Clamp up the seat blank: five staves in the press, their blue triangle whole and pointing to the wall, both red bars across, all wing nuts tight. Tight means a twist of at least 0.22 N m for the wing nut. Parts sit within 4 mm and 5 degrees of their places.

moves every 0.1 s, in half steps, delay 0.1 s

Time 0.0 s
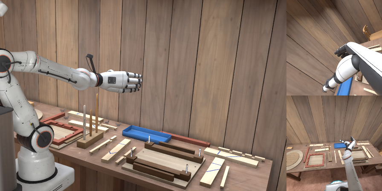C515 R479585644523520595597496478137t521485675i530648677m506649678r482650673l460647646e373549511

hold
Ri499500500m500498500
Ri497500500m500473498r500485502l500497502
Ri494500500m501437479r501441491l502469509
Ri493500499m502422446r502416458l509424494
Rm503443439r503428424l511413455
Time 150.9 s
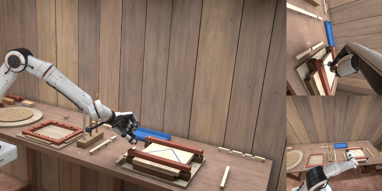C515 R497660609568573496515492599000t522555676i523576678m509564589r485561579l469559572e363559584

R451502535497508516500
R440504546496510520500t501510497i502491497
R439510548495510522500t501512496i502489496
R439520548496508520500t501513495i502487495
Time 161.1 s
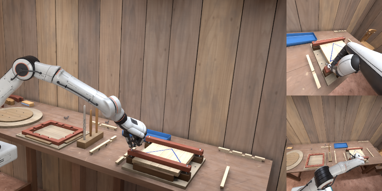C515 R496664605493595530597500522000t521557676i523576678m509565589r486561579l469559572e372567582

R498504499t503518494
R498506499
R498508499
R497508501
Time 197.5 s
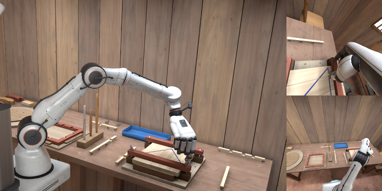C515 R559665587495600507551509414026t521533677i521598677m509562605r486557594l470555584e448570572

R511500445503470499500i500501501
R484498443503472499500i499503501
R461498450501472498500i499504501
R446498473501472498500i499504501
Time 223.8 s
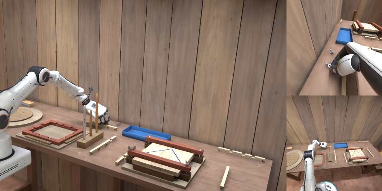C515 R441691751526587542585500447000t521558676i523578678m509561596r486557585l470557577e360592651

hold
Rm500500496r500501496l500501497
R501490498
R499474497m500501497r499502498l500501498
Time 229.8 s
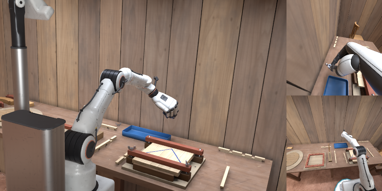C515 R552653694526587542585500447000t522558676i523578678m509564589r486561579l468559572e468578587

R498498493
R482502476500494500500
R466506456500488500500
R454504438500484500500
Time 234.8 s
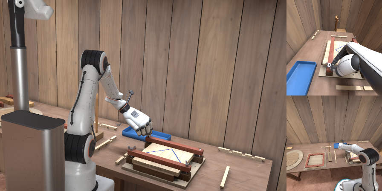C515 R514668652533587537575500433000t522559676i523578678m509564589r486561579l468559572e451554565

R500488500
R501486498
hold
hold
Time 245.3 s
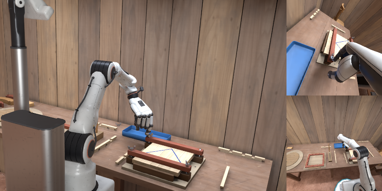C515 R506666662494600506574508434029t521533677i520605678m509562605r486557594l470555584e458567580

R544500520i501494500
R553500498i502495500
R544500472i501499500
R526500456
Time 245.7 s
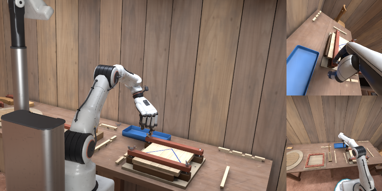C515 R516667664494600506574508434025t521533677i522595678m509562605r486557594l470555584e462572583

R501498450i499504500
R476498455i499505500
R458498472i499505501
R451498495i499503500
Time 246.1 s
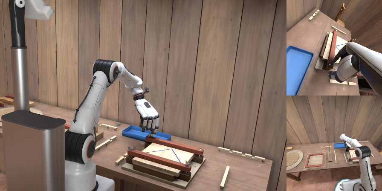C515 R514667656494600507575509434027t521533677i522600678m509562605r486557594l470555584e461566578

R456498520
R474498538
R499498544i500496500
R521498540
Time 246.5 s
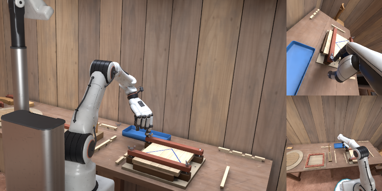C515 R506666661494600506574508434029t521533677i520605678m509562605r486557594l470555584e458567580

R538498525i501494500
R548500507i501495499
R546502479
R536500459
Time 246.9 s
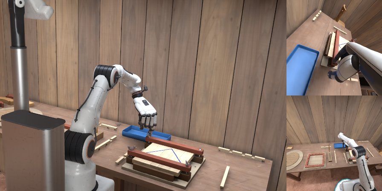C515 R515667665494600506574508434025t521533677i522595677m509562605r486557594l470555584e462572584

R510498449i500504501
R488498452i500505501
R486498471i500505501
R493498487
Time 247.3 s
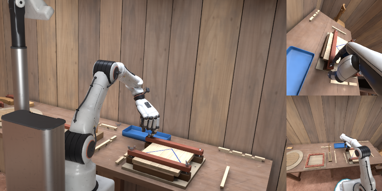C515 R515667657494600507575509434026t521533677i522599678m509562605r486557594l470555584e461566578

Ri499502500
Ri499501500
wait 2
Ri499499500
R499498497
hold
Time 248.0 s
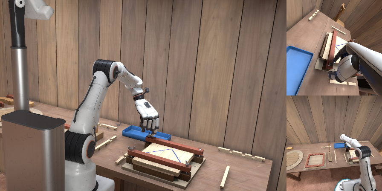C515 R515667656494600506574509434028t521533677i521602678m509562605r486557594l470555584e461566578

Ri499498500
hold
hold
Ri500497500
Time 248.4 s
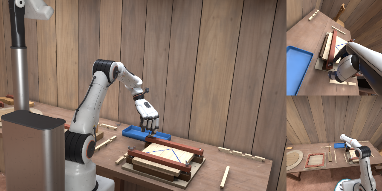C515 R515667657494600506574509434028t521533677i521601678m509562605r486557594l470555584e461566578

hold
Ri500497499
R499494497t500504500i500497499
R501478498t500510500
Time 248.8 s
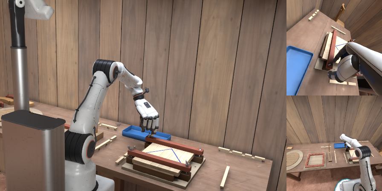C515 R515667656494600506574509434027t521533677i521601679m509562605r486557594l470555584e461565578

R501460504t500502500i500497500
R493460521500496500500t500505498i501491498m500500498r500500498l500501498
R484474537502490501500t501512497i502483497m500499495r500500496l501500496
R477492547502478501500t502518495i503480495r500500496l501501496
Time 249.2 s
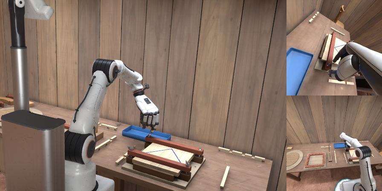C515 R514660660494600506576509436017t521540676i522594677m509562604r486557593l470556583e460566578

R476504549504468499500t500500501i499501501m499500503r500500502l500500502
R477508547506464500500t499495503i498505503
R479506546508464500500
R480506544511464499500t500499501i500499501m500501501
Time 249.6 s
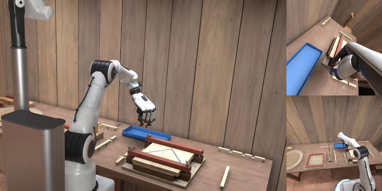C515 R509660669492599507587510452008t522546676i522589677m509561605r486557593l470556584e458567580

R481504542511464499500t501507498i501494498m500501499r500500499l501500499
R481504542509464499500t500501500i500499500m500501500r500501500l501500500
R482506538509464499500r500500501
R482508538509464499500m500500501r500500501l500500501
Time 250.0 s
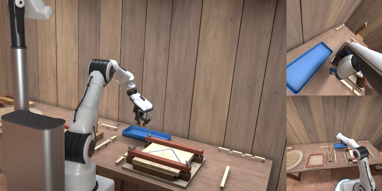C515 R504662681490599509598512482006t522547676i522587678m509562605r486557593l470556584e455565579

R482506536511464499500
R480506536511464499500
R481504534511464499500
R481504534511464497500
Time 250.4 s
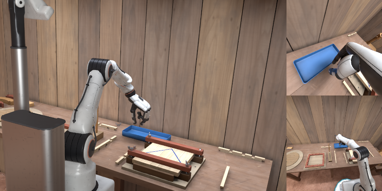C515 R500664688488599511599511506009t521545677i522588678m509562606r486557594l470556585e455564578

R484506533511466497500
R483506534511466499500
R482506536511464499500
R483506534511464497500
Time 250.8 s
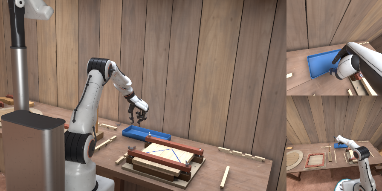C515 R496666697486598514594509533009t521545677i522588678m509562606r486557594l470556585e455564577

R483504534511466497500
R483502534511466497500
R483502534511464497500
R483504534511466497500
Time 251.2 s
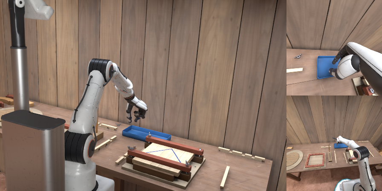C515 R491668706484597516580503560009t521545677i522588678m509562606r486557594l470556585e456566579

R484506537511466497500
R484506537511466497500
R484504537513466498500
R485504535513468498500
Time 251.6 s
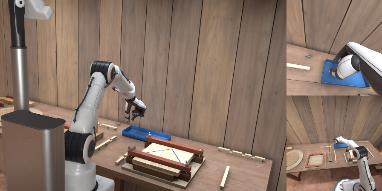C515 R487669714483597517563497577009t521545677i522588678m509562606r486557594l470556585e458568581

R485504533511470497500
R485506533511470497500
R487504534511470497500
R487502536511470497500
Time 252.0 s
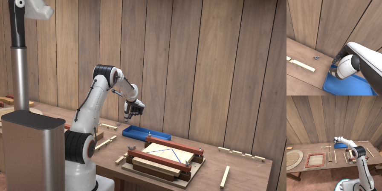C515 R483671722481596519543490590009t521545677i522588678m509562606r486557594l470556585e461573585

R482502538513468498500
R479504542513466498500
R480506544514466496500
R479508546514466496500
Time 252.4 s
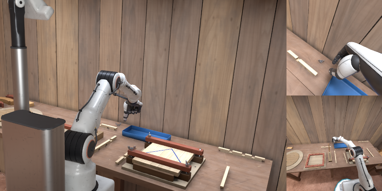C515 R478672731479596521518483597009t521545677i522588678m509562606r486557594l470556585e464582591

R479510548515466498500
R482520545513474500500
R487534536509486499500
R488532524506494500500
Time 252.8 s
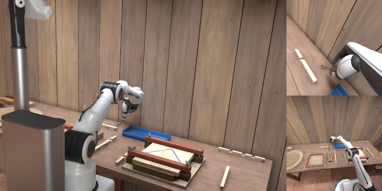C515 R474676741478595523494475597009t521545677i522588678m509562606r486557594l470556585e466597599

hold
R503500499
hold
hold
